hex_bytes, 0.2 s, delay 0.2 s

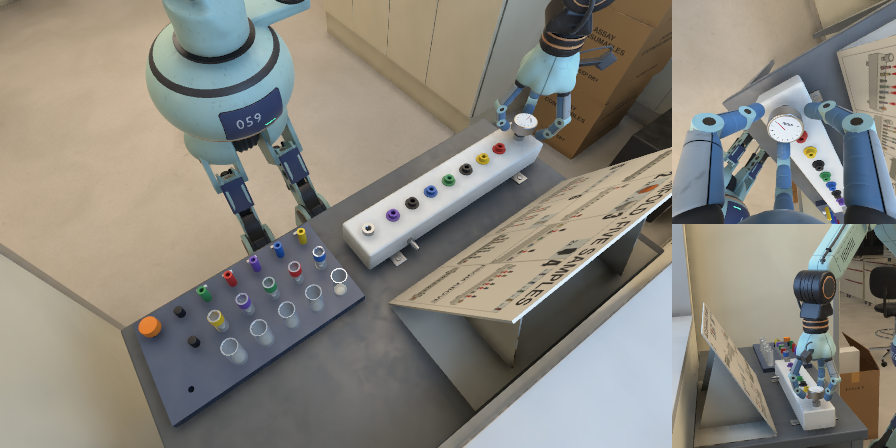R 318 516 553, 0 100 0, -42 0 -91, 52, tips 0 -34 146, 30 17 146, -30 17 146. Base. Camera 592, -5 83 55, 100 5 0

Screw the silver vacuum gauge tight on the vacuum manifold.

7F08018027FF8042B5A24800800800800800800800800800800800800
